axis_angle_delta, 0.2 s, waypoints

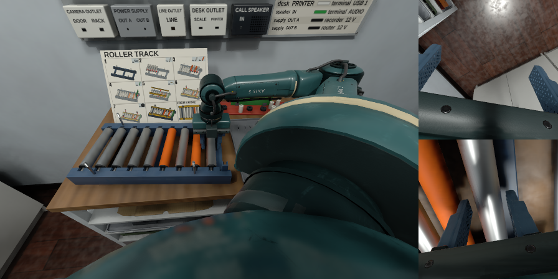R 319 -348 52, 0 0 -100, -73 -68 0, 43. L 433 341 256, 0 0 -100, 0 100 0, 110. Base. Head -50 45. Camera 82 -62 454, 46 -53 -71, -76 -65 0

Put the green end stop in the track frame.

right position: 0.1 -0.1 3.1; rotation: 0.00 0.00 1.00 6.0
left position: 0.0 0.0 0.0
base: 0.0 0.0 0.0
head: 0.1 0.0
